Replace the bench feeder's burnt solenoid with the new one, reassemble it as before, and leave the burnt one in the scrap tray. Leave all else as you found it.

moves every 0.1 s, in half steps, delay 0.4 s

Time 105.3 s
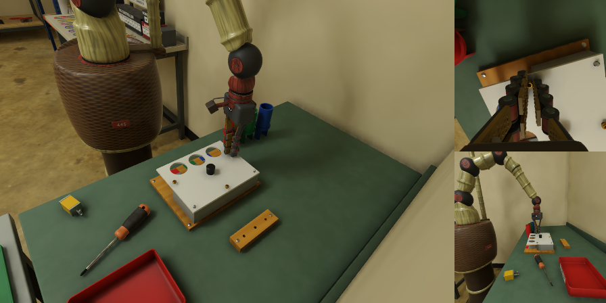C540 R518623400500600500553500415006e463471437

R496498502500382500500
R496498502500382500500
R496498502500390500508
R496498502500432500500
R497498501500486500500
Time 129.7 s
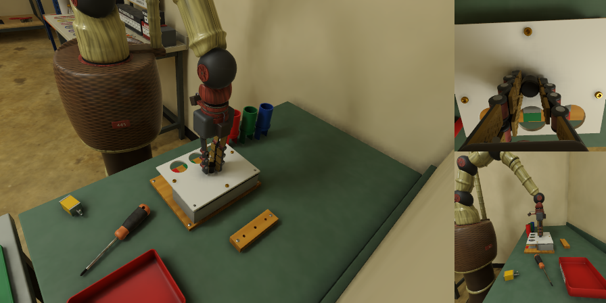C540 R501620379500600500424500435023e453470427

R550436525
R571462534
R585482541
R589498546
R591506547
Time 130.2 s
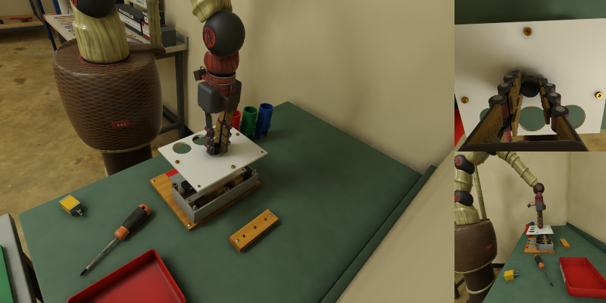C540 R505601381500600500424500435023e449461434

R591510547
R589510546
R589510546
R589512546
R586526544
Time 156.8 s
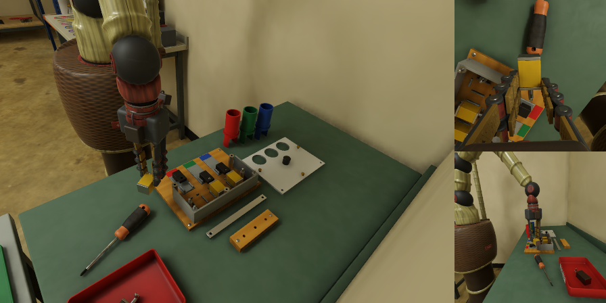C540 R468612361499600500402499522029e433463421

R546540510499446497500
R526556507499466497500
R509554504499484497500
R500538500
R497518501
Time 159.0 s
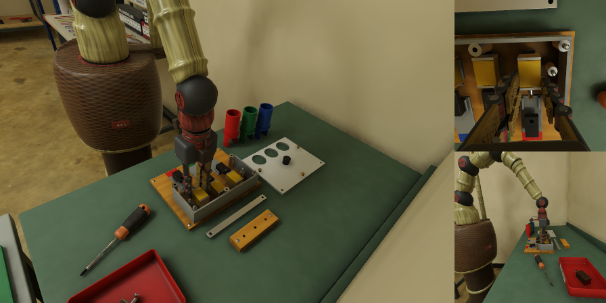C540 R492629365500600500424500435029e451478416

R497502501
hold
hold
R497496501
hold
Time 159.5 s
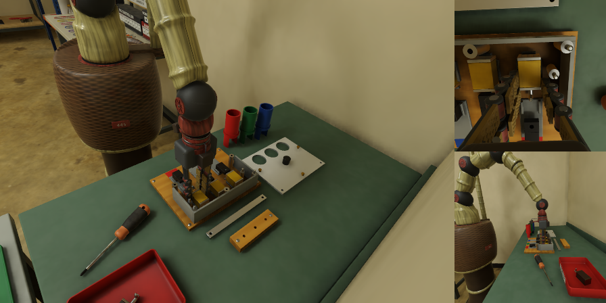C540 R492632365500600500424500435029e451480416

hold
hold
hold
hold
hold
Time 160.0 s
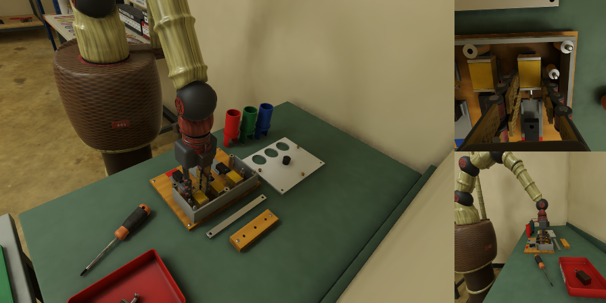C540 R492632365500600500424500435029e451480415

hold
R497498501500500500510
R497502501500500500508
hold
hold
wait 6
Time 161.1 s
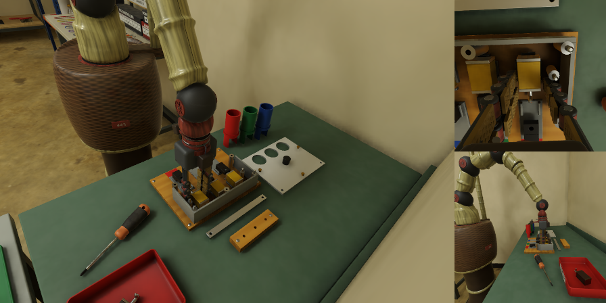C540 R492633365500600500424500435037e452480415

hold
hold
R498496503
hold
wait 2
R497478501
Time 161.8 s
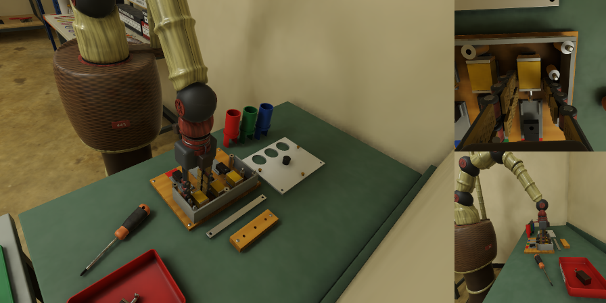C540 R492633365500600500424500435037e452480415

R497458501
R497438501
R494432506500500500492
R490442512
R481464521
R468490534
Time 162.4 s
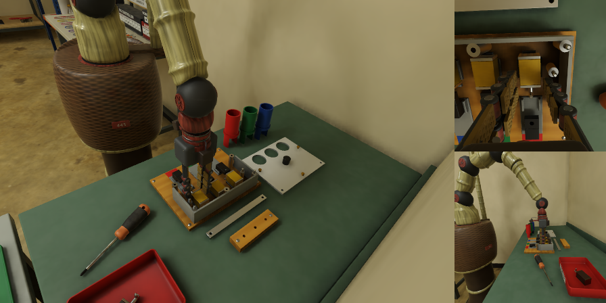C540 R492628365500600500424500435037e450477417

R458506547
R455516552500502500500
R459518545
R472524532
R486522515
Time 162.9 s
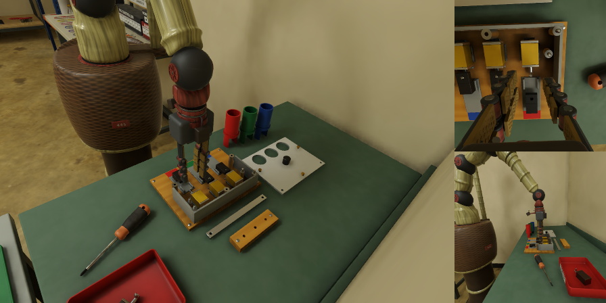C540 R488617370500600500424500435034e445468423

R493514507
hold
hold
R496496502
R497498501
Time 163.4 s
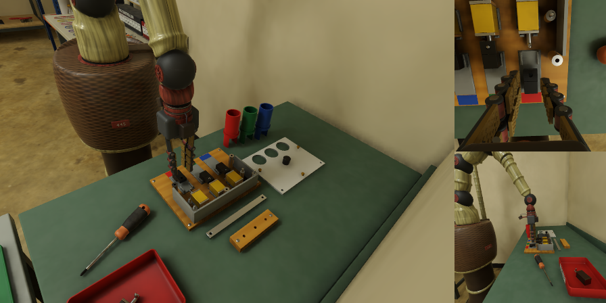C540 R480624380500600500424500435029e443467426

R497502501
R497508501
R497520501
R499528502
R498526503
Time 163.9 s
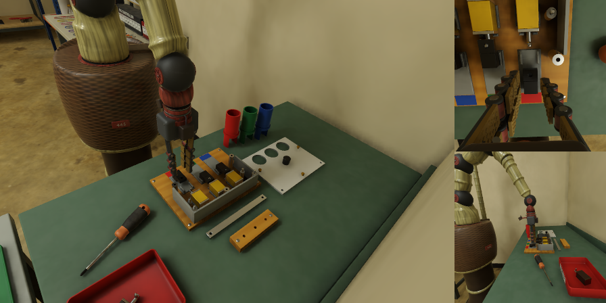C540 R480624380500600500424500435029e443468425

R497516501500500500490
R497506501
hold
hold
hold
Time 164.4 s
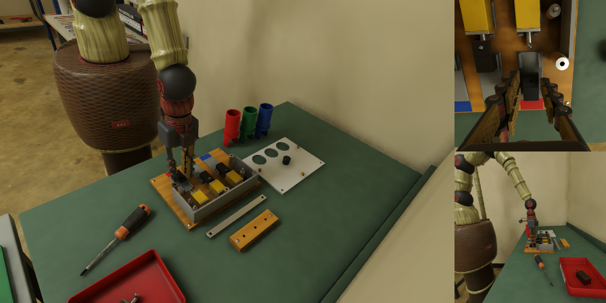C540 R480631380500600500424500435029e446472423

hold
hold
hold
R497496501500500500495
hold
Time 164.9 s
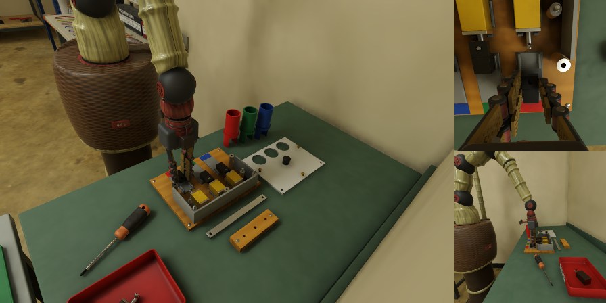C540 R480632380500600500424500435024e446473422

hold
R497482501
R501466498
R510464488
R520476477
R526488467
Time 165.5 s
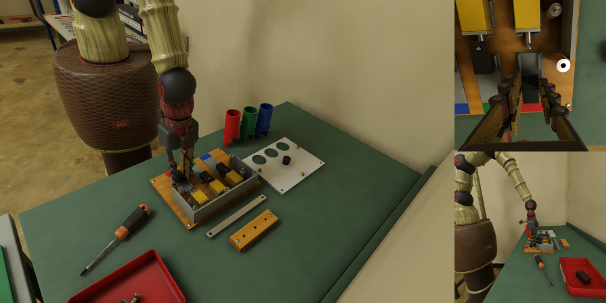C540 R480631380500600500424500435023e446473422

R528496464
R523502472
R514502483
R504500493
hold
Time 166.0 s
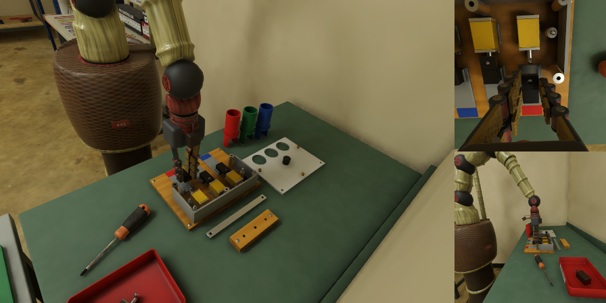C540 R485626374500600500424500435023e446471422

hold
hold
R497508501
R497516501500498500500
R496516502
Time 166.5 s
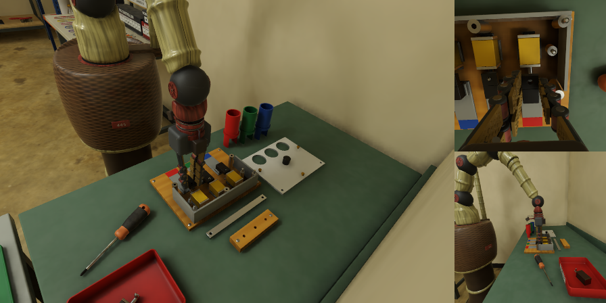C540 R488627370500600500424500435023e448474420

R497510501
R497508501
R497508501
hold
R499500502
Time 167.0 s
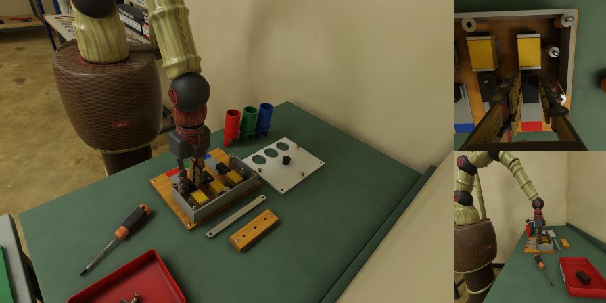C540 R488630370500600500424500435023e449476419

hold
hold
R497496501
hold
hold
hold
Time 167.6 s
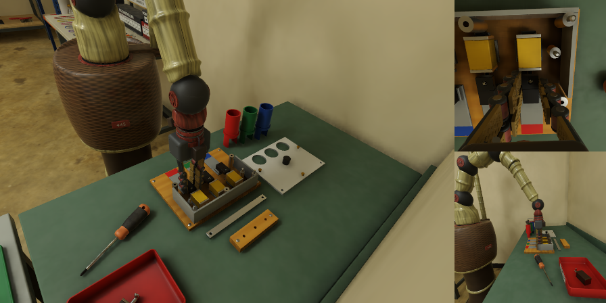C540 R488632370500600500424500435023e450477418

R497498501500500500510
R499500502500500500506
hold
hold
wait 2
R497496501
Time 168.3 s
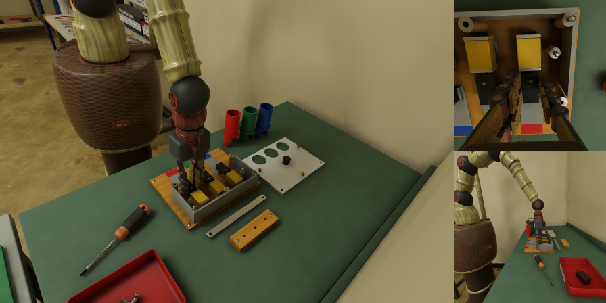C540 R488632370500600500424500435023e450477418

hold
hold
hold
R497474501
R497450501
R500426500498496499500
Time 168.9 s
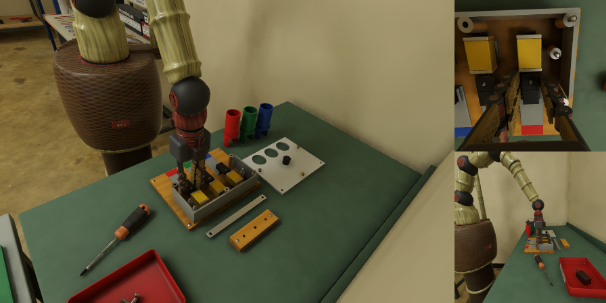C540 R488632370500600500424500435029e450477418

R504418500500490500500
R519428493500476500500
R535450487502458501500
R554480483502438501500
R569500478503420499500
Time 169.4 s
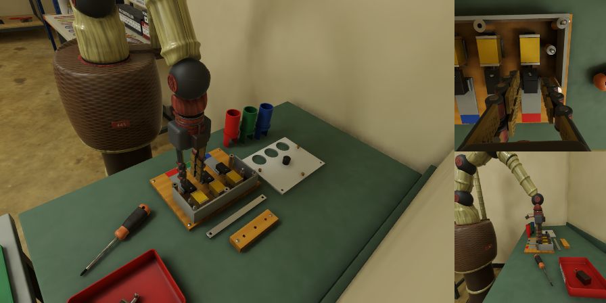C540 R488621370500600499426500433029e447471422

R577512473501408498500
R582516472499402497500
R581516474498400499500
R578518474498402499500
R568526480499416497500
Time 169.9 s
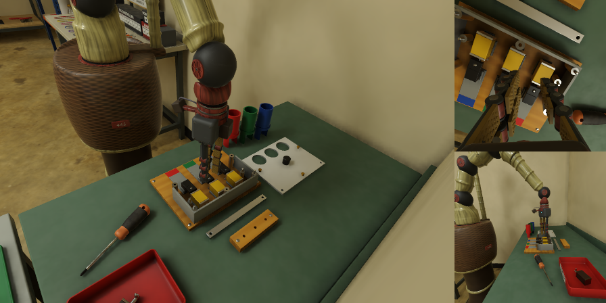C540 R502613365500600501472501404029e450470422

R551534483499436497500
R530536491499462497500
R509534497499484497500
R497520501
R496504502498498499500
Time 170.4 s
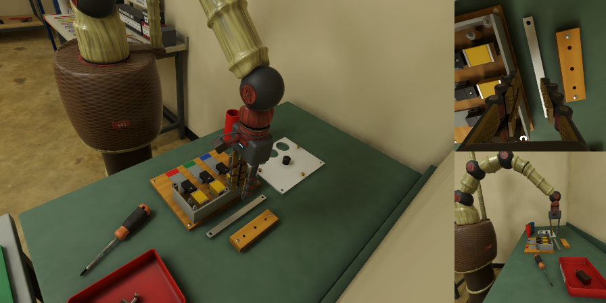C540 R523620358499600501555501417029e464484417

hold
hold
R497502501
R497510501
R497532501
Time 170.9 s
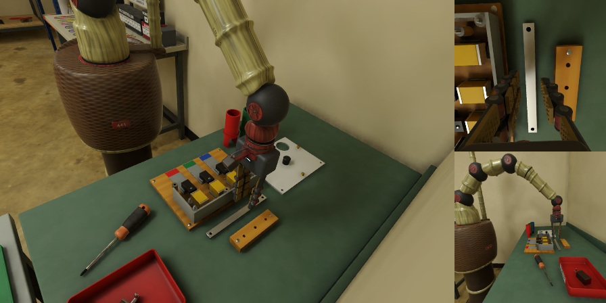C540 R526627357500600500566500425029e467491415

R497550501
R496546502
R497528501498500499481
R497508501
R496500502
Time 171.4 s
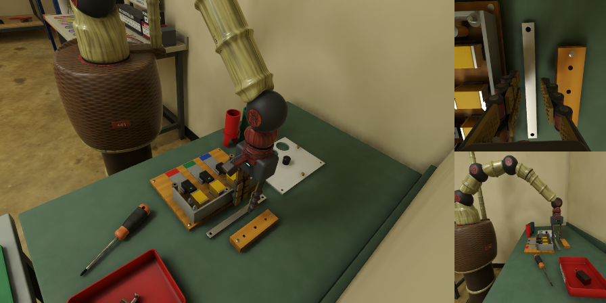C540 R526632357499600500566501425029e468494414

hold
hold
hold
hold
hold
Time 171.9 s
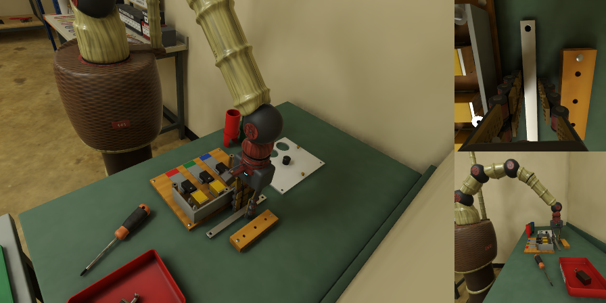C540 R526638357500600500566500424019e470499413

R499474502501500498504
R497448501
R496420502500500500500
R489408510
R479418525
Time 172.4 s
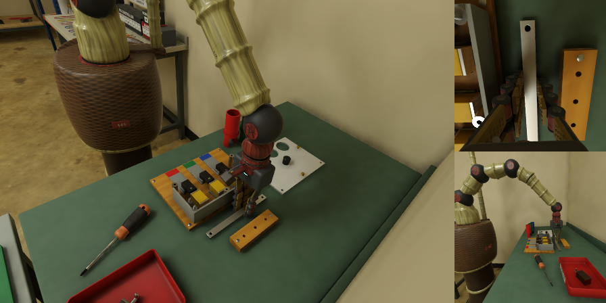C540 R526638358500600500566500424017e470499413

R464442541
R449468557502502501500
R442484565
R449504557
R464516541
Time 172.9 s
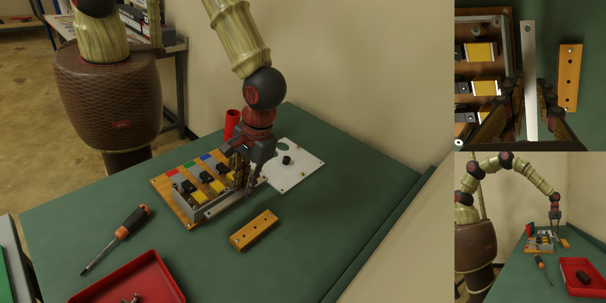C540 R523619361500600500566499425017e465485418

R481530521
R493534507
R496522502
hold
hold
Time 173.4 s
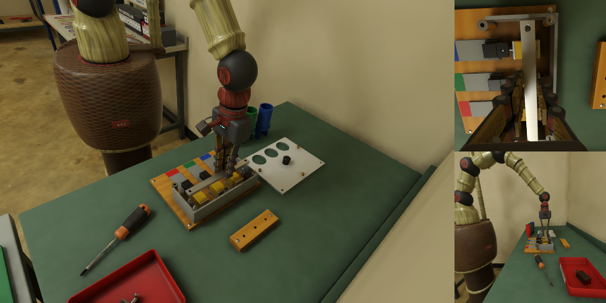C540 R511619375500600500565500424017e458474425

hold
hold
R499504502
R499510502
R496512502
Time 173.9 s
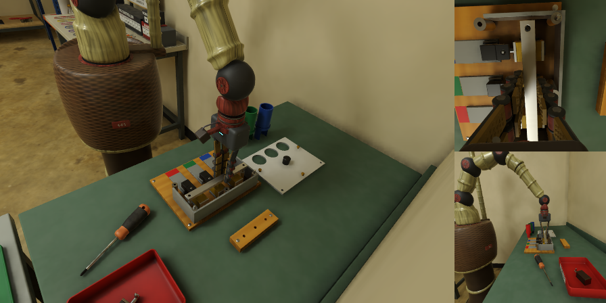C540 R511624375500600500565500424017e459477424

R496510502
R496510502
R497510501
R497506501
hold
